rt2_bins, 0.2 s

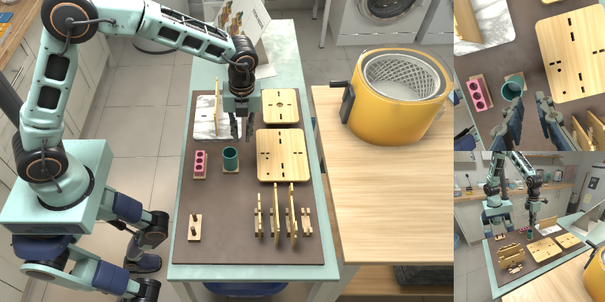R 502 170 185, -1 1 -100, 100 1 -1, 22. Base. Camera 515 -478 953, -6 61 -79, 100 3 -5

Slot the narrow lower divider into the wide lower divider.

0 143 95 129 128 128 128 215 128 128 128
